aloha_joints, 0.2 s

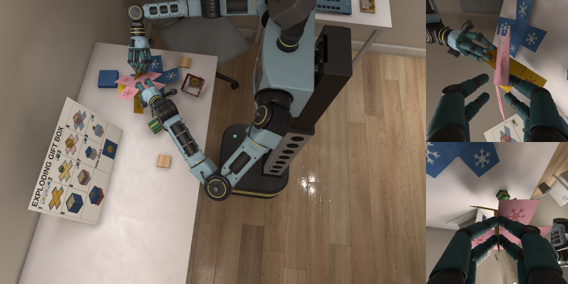R joints 64 16 -50 41 101 -85 -146, 592 -52 984, -13 78 -62, -91 16 39, 0, tips 18 -4 129, 19 6 130, -19 6 131, -19 -4 129. L joints 33 44 -39 116 55 -50 -6, 544 72 1039, 57 -62 -53, -26 48 -84, 25, tips 18 21 131, 19 -21 131, -19 -21 131, -19 21 131. Torso joints 754. Base. Camera 220 677 2118, 3 -37 -93, -99 -13 2
[0.569, 0.766, -0.680, 2.025, 0.968, -0.876, -0.112, 0.23, 0.018, 0.021, 0.131, 0.019, -0.021, 0.131, -0.019, -0.021, 0.131, -0.019, 0.021, 0.131, 1.115, 0.271, -0.872, 0.715, 1.771, -1.477, -2.548, 0.00, 0.018, -0.004, 0.129, 0.019, 0.006, 0.130, -0.019, 0.006, 0.131, -0.019, -0.004, 0.129, 0.754, 0.000, 0.000, 0.000]

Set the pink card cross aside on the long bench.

[0.530, 0.668, -0.749, 2.112, 0.528, -0.979, 0.112, 0.23, 0.018, 0.022, 0.130, 0.019, -0.022, 0.131, -0.019, -0.021, 0.131, -0.019, 0.021, 0.131, 1.095, 0.260, -0.844, 0.670, 1.792, -1.450, -2.603, 0.00, 0.019, 0.017, 0.116, 0.019, -0.028, 0.104, -0.019, -0.031, 0.102, -0.019, 0.027, 0.104, 0.754, 0.000, 0.000, 0.000]
